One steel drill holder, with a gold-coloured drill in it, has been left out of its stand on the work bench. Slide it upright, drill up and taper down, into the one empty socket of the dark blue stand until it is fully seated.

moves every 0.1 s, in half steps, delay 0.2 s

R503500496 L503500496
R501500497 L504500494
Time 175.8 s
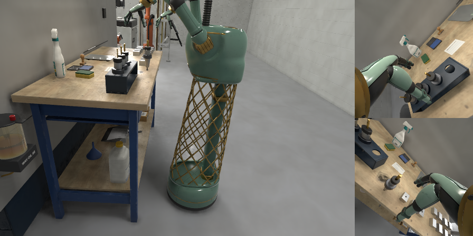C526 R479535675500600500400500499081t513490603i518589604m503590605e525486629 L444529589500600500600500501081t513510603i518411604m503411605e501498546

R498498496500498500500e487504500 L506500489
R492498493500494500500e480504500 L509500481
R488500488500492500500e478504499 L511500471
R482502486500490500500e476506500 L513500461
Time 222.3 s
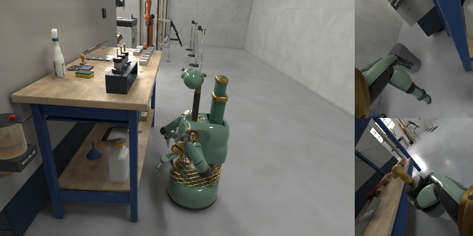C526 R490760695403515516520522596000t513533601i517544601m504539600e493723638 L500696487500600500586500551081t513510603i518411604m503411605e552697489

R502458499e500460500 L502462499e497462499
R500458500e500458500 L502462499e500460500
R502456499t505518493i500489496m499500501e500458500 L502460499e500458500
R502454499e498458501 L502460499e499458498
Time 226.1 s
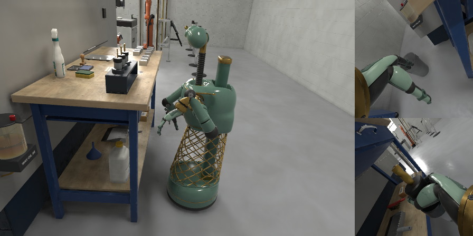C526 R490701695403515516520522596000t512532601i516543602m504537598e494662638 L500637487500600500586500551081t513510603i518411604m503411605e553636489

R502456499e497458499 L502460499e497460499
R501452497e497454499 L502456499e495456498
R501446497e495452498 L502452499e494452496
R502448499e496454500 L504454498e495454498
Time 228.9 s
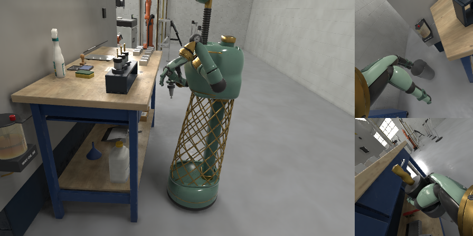C526 R490639695403515516520522596000t512532601i516543602m504536597e493602638 L500575488500600500586500551081t513510603i518411604m503411605e552576489

R504454498t502516494m500493494e497456499 L504460498e497456499
R504458498e497458499 L504462498e500458500
R502460499e497458499 L502464499e499460498
R502458499e497458499 L502464499e497460499
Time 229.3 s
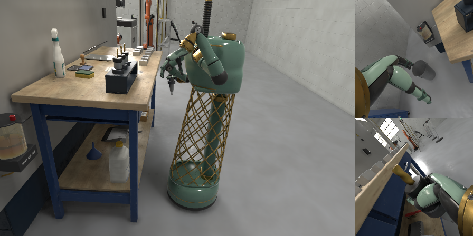C526 R490630695403515516520522596000t512532601i516543602m504536597e493593638 L500566488500600500586500551081t513510603i518411604m503411605e552567489

R502458499e497458499 L504462498e497460499
R503458496e497458499 L504462498e497460499
R504458498e497458499 L504462498e497460499
R504458498e499460498 L503464496e500460500
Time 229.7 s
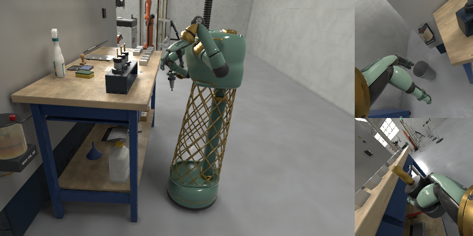C526 R490622695403515516520522596000t512532601i516543602m504536597e493585638 L500558488500600500586500551081t513510603i518411604m503411605e553559489

R502458499e499458498 L503462496e499458498
R502458499e497458499 L504462498e497458499
R504458498e497460499 L504464498e497460499
R504462498e500462500 L504468498e500464500
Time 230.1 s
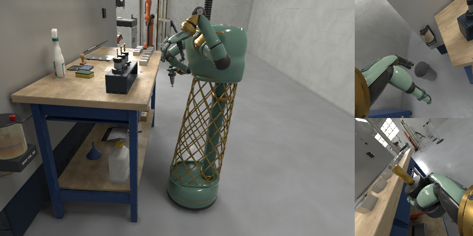C526 R490613695403515516520522596000t512532601i516543602m504536597e493576638 L500549488500600500586500551081t513510603i518411604m503411605e553550489

R501470497i500493498e502464499 L504472498e504466503
R501476497e502470499 L504480498e505472502
R504482498e500482500 L504486498e499482503
Re499490498 Le497490499
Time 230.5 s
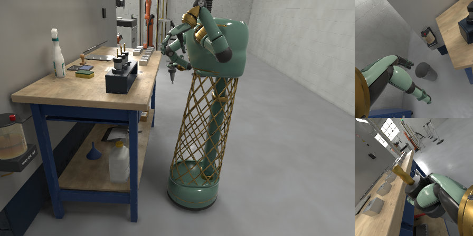C526 R490607695403515516520522596000t512532601i516544602m504536597e493569638 L500543488500600500586500551081t513510603i518411604m503411605e553543489

Rt501516494i501491496
hold
hold
hold
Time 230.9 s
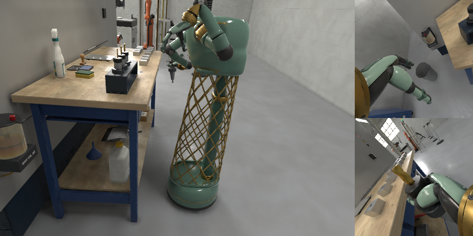C526 R490606695403515517520522596000t512532601i517544602m504536597e494567638 L500542488500600500586500551081t513510603i518411604m503411605e554541490

R504494498
R502492499
R501490502
R501490502
R501488502
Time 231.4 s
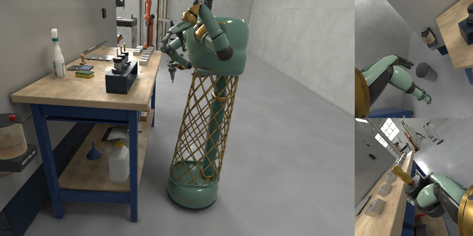C526 R490605695403515516520522596000t512532601i517543601m504536597e494566638 L500542488500600500586500551081t513510603i518411604m503411605e554541490

R500484504
R500480509
R500474509
R498472510
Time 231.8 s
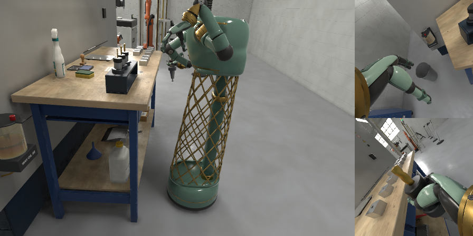C526 R490603696403515516520522596000t512532601i517543601m504536597e493565638 L500542488500600500586500551081t513510603i518411604m503411605e554541490

R495468513i499493498
R493466514
R493460514502500499500
R493456514
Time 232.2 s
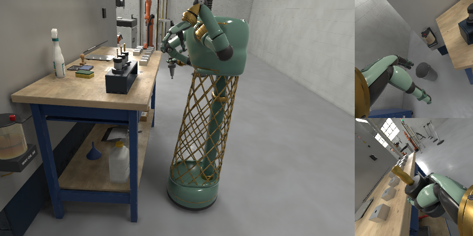C526 R488598699403516516520522595000t512532601i517543602m504536597e491562640 L500541488500600500586500551081t513510603i518411604m503411605e554541490

R492454515502500499500e482464522 L503500496
R488450517e481454529
R485448516502500499500e482450524
R482448513e484450514
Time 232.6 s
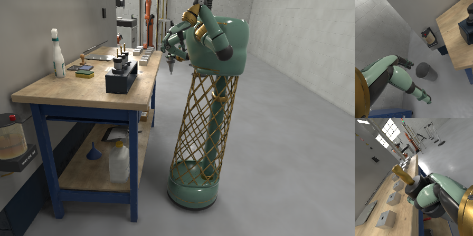C526 R486590702402515517519521596000t512532601i516544602m504536597e487557643 L500541488500600500586500551081t513510603i518411604m503411605e554541490

R478446510503500501500e484442514
R476446509e487432519
R473448504503500501500e490432511
R473450499503498501500e491442495
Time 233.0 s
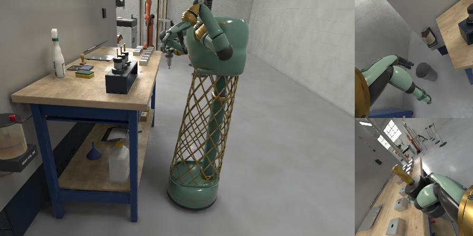C526 R481579706402513517519520596000t512532601i516544602m504536597e483546647 L500541488500600500586500551081t513510603i518411604m503411605e554541490

R471454494503498501500
R468454493504500500500e493450477
R466454489504500500500e498436481
R465456486503500501500
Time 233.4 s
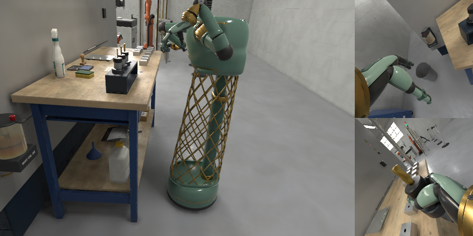C526 R474569707402511516518519597000t512532601i516544602m504536597e481533647 L500541488500600500586500551081t513510603i518411604m503411605e554541490

R465460481503500501500
R464464475503498501500
R464466471503496501500
R463468469503494501500
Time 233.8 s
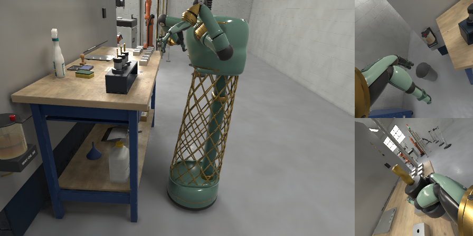C526 R466560705402509517518516597000t512532601i516544602m504536597e481521641 L500541488500600500586500551081t513510603i518411604m503411605e554541490

R464470466503492501500
R463472464503490501500e514468478
R462474462503486501500t500515495e514470482
R464478462502484499500e514472487
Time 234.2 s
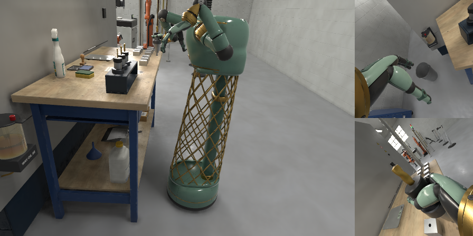C526 R457554698401507513514515598000t512532601i516544602m504536597e482514633 L500541488500600500586500551081t513510603i518411604m503411605e554541490

R465480459502484499500e514470493
R469480457500482500500e514476491
R471482456500480500500e513476494
R472482454502480499500e513478500
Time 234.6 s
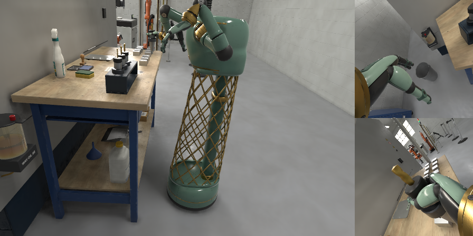C526 R448550690400505502503513599000t512531602i516544602m504536597e484507630 L500541488500600500586500551081t513510603i518411604m503411605e554541490

R471482452502478499500e513480499
R471482452500476500500e512478503
R473486451499476498500e511484504
R476488449501476497500e508490498
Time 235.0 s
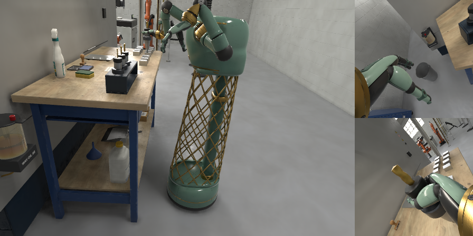C526 R440547679401504487488512598000t512531602i516544602m504536596e487503629 L500541487500600500586500551081t513510603i518411604m503411605e554541490

R481490449501474497500e509488505
R482490449499474498500e510488511
R482492449499474498500
R482492447501474497500
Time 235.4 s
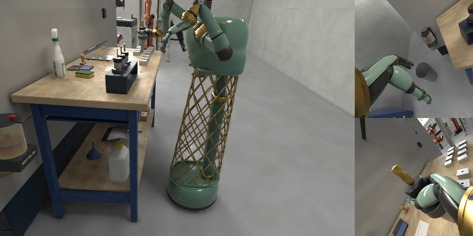C526 R434545668405504469470512594000t512531602i516544602m504536596e489499629 L500542487500600500586500551081t513510603i518411604m503411605e554541490

R481492445501474497500e504496505
R483492444501474497500e505494506
R487492444502474499500t500516494i501491496e504498498
R491494444500474500500
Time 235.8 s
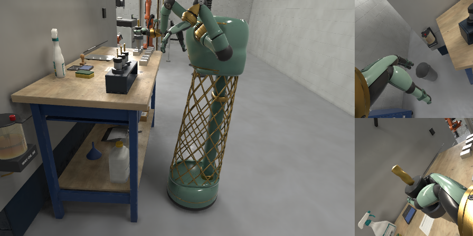C526 R429544655413504451452513587000t512531602i516544602m504536596e490497629 L500542487500600500586500551081t513510603i518411604m503411605e554541490

R491496444499476498500
R491496447501478497500e501500506
R491496444502478499500e499500507
R491496444502478499500
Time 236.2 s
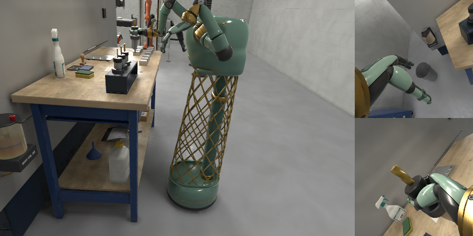C526 R426544642424503436436513576000t512532601i517543601m504536596e491496628 L500542487500600500586500551081t513510603i518411604m503411605e554541490

R494500445501480497500
R497500446501482497500e499504503
R498500450502484499500e498504505
R500500453502486499500e496508495
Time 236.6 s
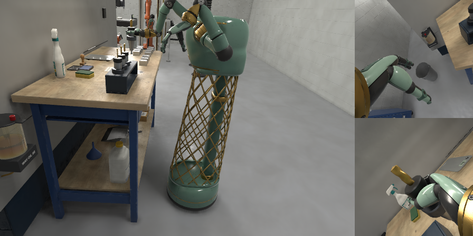C526 R423544629435503424425513565000t512532601i517543601m504536596e491496628 L500542487500600500586500551081t513510603i518411604m503411605e554541490

R501504455501490497500e496508495
R502504457502492499500e496506502
R504502463502492499500e496508497
R504500467502494499500e498508490
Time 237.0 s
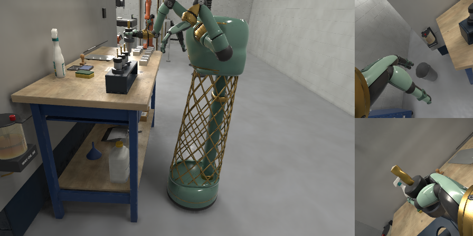C526 R422545617443503418419513557000t512532601i517543601m504536596e491496628 L500542487500600500586500551081t513510603i518411604m503411605e554541490

R506500471502496499500e496506497
R505502473e495506504
R504500480502498499500e496506502
R504500485
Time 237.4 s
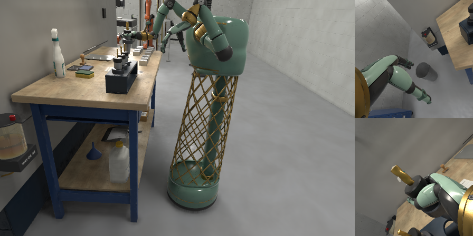C526 R423546609447502415416513553000t512532601i517543601m504536596e490497627 L500542487500600500586500551081t513510603i518411604m503411605e554541490

R505500487
R506498489504498498500
R506496495
R506496499e497504508
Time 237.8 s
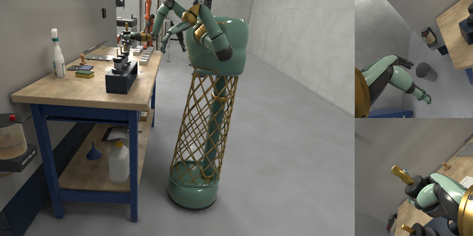C526 R422547604447502415416513552000t512532601i517543601m504535596e490498627 L500542487500600500586500551081t513510603i518411604m503411605e554541490

Re495504513
Re495504513
Re495504509
Re495504509
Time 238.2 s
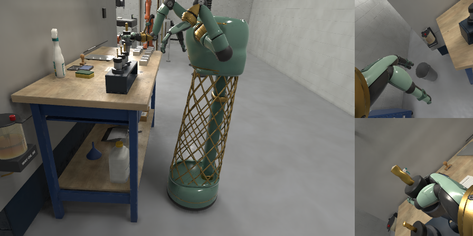C526 R423548603448503415415512552000t512532601i517543601m504535596e490498627 L500542487500600500586500551081t513510603i518411604m503411605e554541490

Re495504509
Re496504511
Re496504511
Re496504511
R506494504e496502511
R509494505e496502511
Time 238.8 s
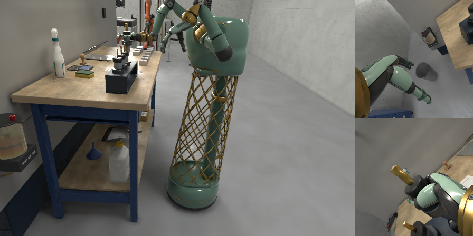C526 R423548603448503414415512552000t512532601i517543601m504535596e490498627 L500542487500600500586500551081t513510603i518411604m503411605e554541490

Re497504504
hold
hold
hold
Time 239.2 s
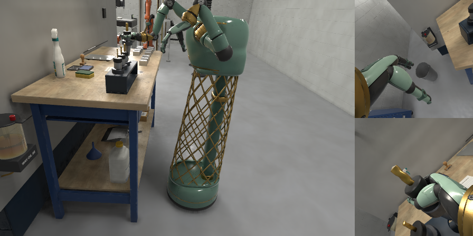C526 R423547603448503414415512552000t512532601i517543601m504535596e490497629 L500542487500600500586500551081t513510603i518411604m503411605e554541490

R504498503
R504500503
R504502503502502499500
R505506502
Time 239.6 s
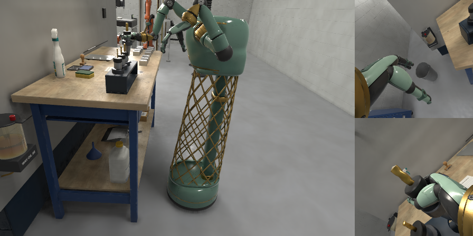C526 R423548603448503414415512552000t512532601i517543601m504535596e490497629 L500542487500600500586500551081t513510603i518411604m503411605e554541490

R505512502500500500500
R505516502
R505516502499500498500
R505516502
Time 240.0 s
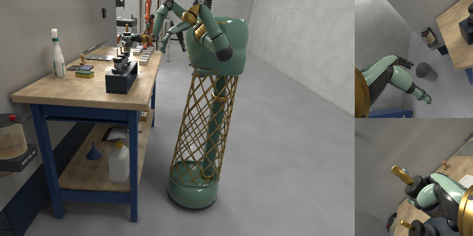C526 R423550603448503415416513552000t512532601i517543601m504535596e489499629 L500542487500600500586500551081t513510603i518411604m503411605e554541490

R505516502
R505518502
R504518500
R503516501
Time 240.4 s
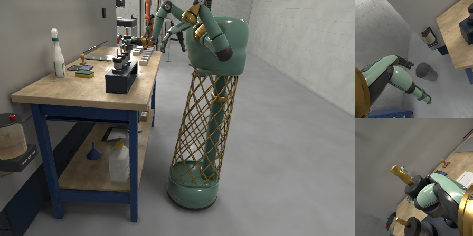C526 R423554603448502415416514552000t512532601i517543601m504535596e487503629 L500542487500600500586500551081t513510603i518411604m503411605e554541490

R504516503
R504516503
R505516502
R506516504
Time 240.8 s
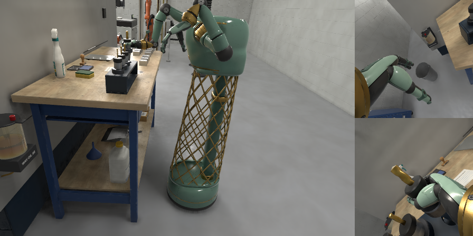C526 R423559603448502415416514552000t512532601i517543601m504535596e485507629 L500542487500600500586500551081t513510603i518411604m503411605e554541490

R506516504
R504516503
R504516503
R504516503
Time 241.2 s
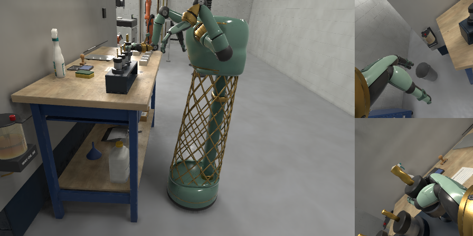C526 R424564603448502415416514552000t512532601i517543601m504535596e483511629 L500542487500600500586500551081t513510603i518411604m503411605e554541490

R504516505
R504512503
R504510503
R504508503
